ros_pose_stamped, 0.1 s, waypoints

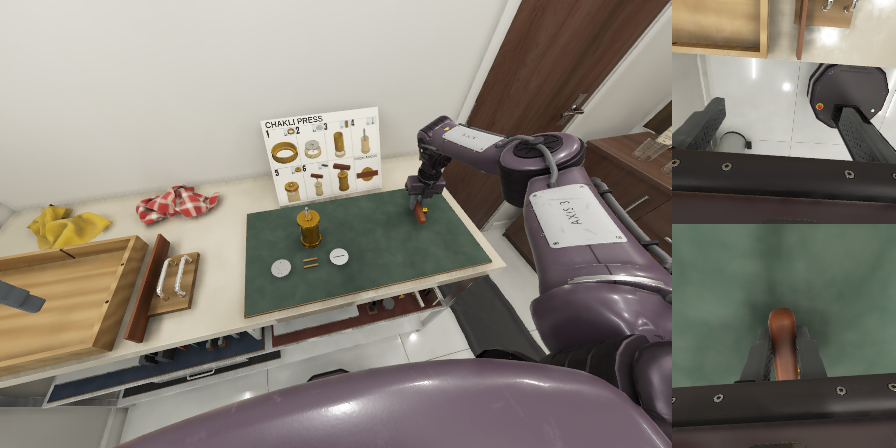R 614 -412 50, 0 0 -100, -15 -99 0, 21. L 342 472 292, 0 0 -100, 0 -100 0, 110. Base. Head -12 51. Camera 131 -15 633, 61 -13 -78, -21 -98 0
right_pose: {position: {x: 0.6139, y: -0.4119, z: 0.0502}, orientation: {x: -0.997, y: 0.077, z: 0.000, w: 0.000}}
right_gripper: {position: 0.0213}
left_pose: {position: {x: 0.3415, y: 0.4716, z: 0.2922}, orientation: {x: 1.000, y: 0.001, z: -0.001, w: 0.001}}
left_gripper: {position: 0.1100}
base: {forward: 0.0000, left: 0.0000, turn_left: 0.000}
head: {pan: -0.208, tilt: 0.889}

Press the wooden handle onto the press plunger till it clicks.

right_pose: {position: {x: 0.6109, y: -0.3613, z: 0.0659}, orientation: {x: -0.995, y: 0.086, z: -0.019, w: 0.053}}
right_gripper: {position: 0.0001}
left_pose: {position: {x: 0.3413, y: 0.4712, z: 0.2924}, orientation: {x: 1.000, y: 0.001, z: -0.001, w: 0.001}}
base: {forward: 0.0001, left: 0.0007, turn_left: 0.000}
head: {pan: -0.205, tilt: 0.889}
